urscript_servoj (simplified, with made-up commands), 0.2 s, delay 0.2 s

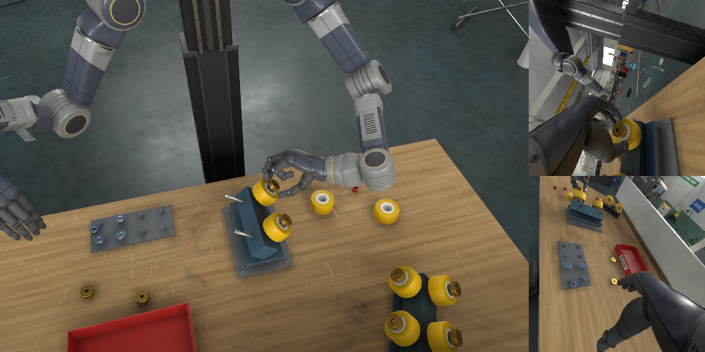R joints 70 44 -19 76 56 -114 -74, 389 -491 153, 0 1 -100, 71 70 0, 96, tips 15 -12 123, 21 106 124, 4 106 125, -13 107 122, -28 104 102. L joints 35 47 -64 64 111 -103 -134, 426 59 124, 0 -71 -71, 84 39 -39, 37, tips 15 -21 124, 24 -74 126, 6 -73 125, -10 -40 66, -22 -40 59. Torso joints 664. Base. Camera 1010 -122 870, -63 16 -76, 25 97 0
right: servoj([1.2131, 0.7630, -0.3368, 1.3336, 0.9787, -1.9822, -1.2988])
right: rq_move(0)
right: set_thumb([0.015, -0.012, 0.123])
right: set_index([0.021, 0.106, 0.124])
right: set_middle([0.004, 0.106, 0.125])
right: set_ring([-0.013, 0.107, 0.122])
right: set_little([-0.028, 0.104, 0.102])
left: servoj([0.6119, 0.8258, -1.1096, 1.1095, 1.9384, -1.7979, -2.3415])
left: rq_move(156)
left: set_thumb([0.015, -0.021, 0.124])
left: set_index([0.024, -0.074, 0.126])
left: set_middle([0.006, -0.073, 0.125])
left: set_ring([-0.010, -0.040, 0.066])
left: set_little([-0.022, -0.040, 0.059])
set_torso([0.664])
set_base([0.000, 0.000, 0.0000])

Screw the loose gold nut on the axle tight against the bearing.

right: servoj([1.2127, 0.7644, -0.3365, 1.3336, 0.9791, -1.9830, -1.2976])
left: servoj([0.8913, 0.5807, -1.1378, 1.2971, 1.9467, -1.5204, -1.7078])
left: rq_move(154)
left: set_thumb([0.016, -0.021, 0.124])
left: set_index([0.024, -0.073, 0.126])
left: set_middle([0.006, -0.073, 0.126])
left: set_little([-0.021, -0.039, 0.060])
set_base([0.000, 0.000, -0.0002])
